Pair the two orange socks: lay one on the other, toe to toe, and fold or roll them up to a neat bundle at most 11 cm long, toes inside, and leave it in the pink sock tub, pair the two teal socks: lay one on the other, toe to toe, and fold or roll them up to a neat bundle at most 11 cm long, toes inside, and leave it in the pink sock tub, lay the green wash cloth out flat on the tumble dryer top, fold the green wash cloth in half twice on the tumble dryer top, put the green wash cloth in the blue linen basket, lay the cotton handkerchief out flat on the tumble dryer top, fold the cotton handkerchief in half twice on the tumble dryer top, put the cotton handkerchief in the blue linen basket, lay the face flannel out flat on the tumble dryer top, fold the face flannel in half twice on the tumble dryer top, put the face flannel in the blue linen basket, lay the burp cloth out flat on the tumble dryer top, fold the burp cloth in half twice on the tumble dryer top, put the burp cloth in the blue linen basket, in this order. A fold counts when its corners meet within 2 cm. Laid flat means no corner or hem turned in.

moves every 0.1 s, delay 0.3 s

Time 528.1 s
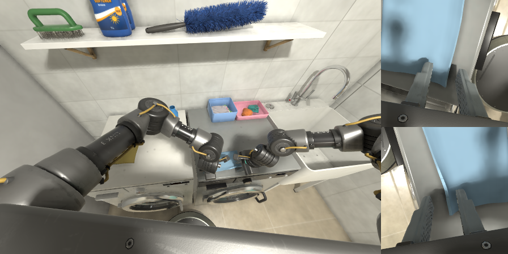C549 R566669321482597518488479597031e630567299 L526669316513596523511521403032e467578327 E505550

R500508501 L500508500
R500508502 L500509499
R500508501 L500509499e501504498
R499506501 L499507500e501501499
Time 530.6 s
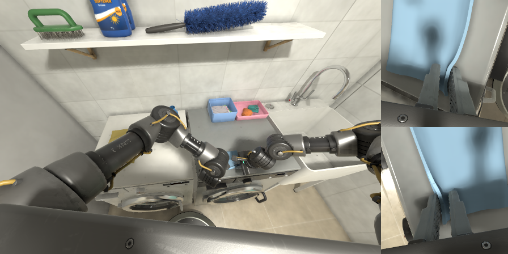C549 R565674325482595525489472595014e630572298 L525674319511589545510544411014e477582322 E505550

R500500500500500500497 L500500499500500500497
hold
hold
R499497500501500500500 L499498501498500500500
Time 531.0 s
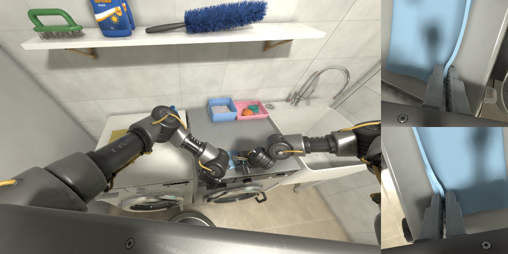C549 R566674325482595525489472595005e630572298 L526674319511589545510544411006e477582322 E505550

R499494500502500500500 L499494502497500500500
R499489502503500501507 L499489504495500499507
R499486504504500501500 L499485507493500499500
R499484507 L499484510493500499500
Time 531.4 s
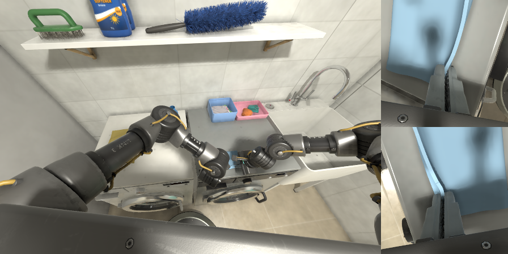C549 R565673325481595526489472595003e630572298 L525673319511589544510543410003e476582322 E505550

R499484509 L498484511493500499500
R499485512498500499500e494483510 L498485513494500499500
R498486514496500499500 L498486515495500499500
R498487516495500499500 L498488516496500500500
